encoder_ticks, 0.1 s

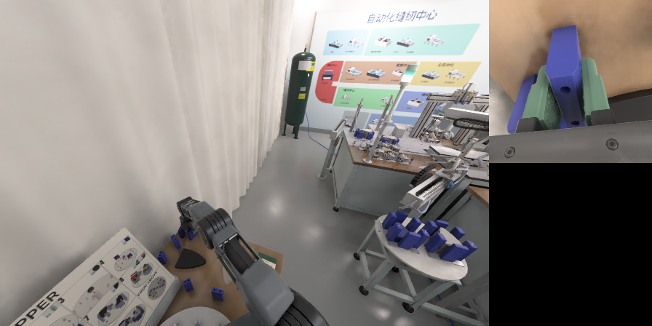R joints -17 78 45 0 57 69, 649 178 851, 0 0 -100, -79 -61 0, 22. Torso joints 594. Base. Camera 22 132 1643, 78 -33 -54, -39 -92 0
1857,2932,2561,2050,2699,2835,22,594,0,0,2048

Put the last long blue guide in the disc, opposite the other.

1857,2929,2564,2050,2700,2835,12,594,0,0,2048
